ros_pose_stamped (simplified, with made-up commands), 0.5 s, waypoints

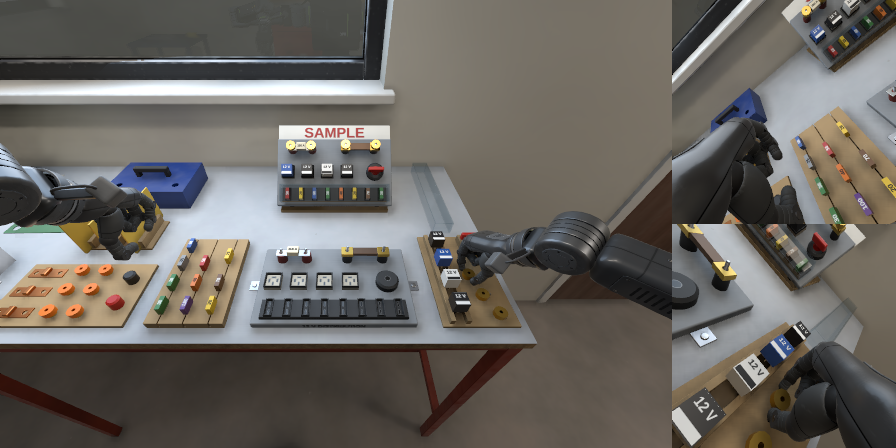R 471 -287 24, 0 0 -100, 94 34 0, 11, tips 15 29 125, 15 67 126, 6 43 74, -10 40 66, -22 39 59. L 433 332 164, 0 0 -100, -100 1 0, 19, tips 17 -23 107, 17 -71 108, 6 -43 74, -10 -40 66, -21 -39 60. Base. Head 0 40. Camera 103 0 512, 73 0 -68, 0 -100 0
right_pose: {position: {x: 0.4706, y: -0.2874, z: 0.0238}, orientation: {x: -0.575, y: -0.818, z: -0.002, w: 0.002}}
right_gripper: {position: 0.0114}
right_thumb: {thumb_x: 0.0149, thumb_y: 0.0286, thumb_z: 0.1251}
right_index: {index_x: 0.0148, index_y: 0.0670, index_z: 0.1258}
right_middle: {middle_x: 0.0065, middle_y: 0.0432, middle_z: 0.0739}
right_ring: {ring_x: -0.0095, ring_y: 0.0405, ring_z: 0.0662}
right_little: {little_x: -0.0215, little_y: 0.0393, little_z: 0.0595}
left_pose: {position: {x: 0.4325, y: 0.3323, z: 0.1637}, orientation: {x: -0.704, y: 0.710, z: 0.001, w: 0.001}}
left_gripper: {position: 0.0192}
left_thumb: {thumb_x: 0.0167, thumb_y: -0.0228, thumb_z: 0.1066}
left_index: {index_x: 0.0171, index_y: -0.0708, index_z: 0.1079}
left_middle: {middle_x: 0.0062, middle_y: -0.0434, middle_z: 0.0744}
left_ring: {ring_x: -0.0098, ring_y: -0.0401, ring_z: 0.0662}
left_little: {little_x: -0.0214, little_y: -0.0387, little_z: 0.0599}
base: {forward: 0.0000, left: 0.0000, turn_left: 0.000}
head: {pan: 0.000, tilt: 0.697}

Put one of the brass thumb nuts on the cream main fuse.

right_pose: {position: {x: 0.4700, y: -0.2883, z: 0.0240}, orientation: {x: -0.575, y: -0.818, z: -0.002, w: 0.001}}
right_gripper: {position: 0.0000}
right_thumb: {thumb_x: 0.0170, thumb_y: 0.0473, thumb_z: 0.1193}
right_index: {index_x: 0.0179, index_y: 0.0491, index_z: 0.1201}
right_middle: {middle_x: 0.0065, middle_y: 0.0432, middle_z: 0.0709}
right_ring: {ring_x: -0.0095, ring_y: 0.0405, ring_z: 0.0637}
right_little: {little_x: -0.0205, little_y: 0.0393, little_z: 0.0565}
left_pose: {position: {x: 0.4325, y: 0.3321, z: 0.1638}, orientation: {x: -0.704, y: 0.710, z: 0.001, w: 0.001}}
left_thumb: {thumb_x: 0.0167, thumb_y: -0.0226, thumb_z: 0.1066}
left_index: {index_x: 0.0167, index_y: -0.0701, index_z: 0.1079}
left_middle: {middle_x: 0.0063, middle_y: -0.0435, middle_z: 0.0738}
left_ring: {ring_x: -0.0099, ring_y: -0.0401, ring_z: 0.0659}
left_little: {little_x: -0.0212, little_y: -0.0387, little_z: 0.0599}
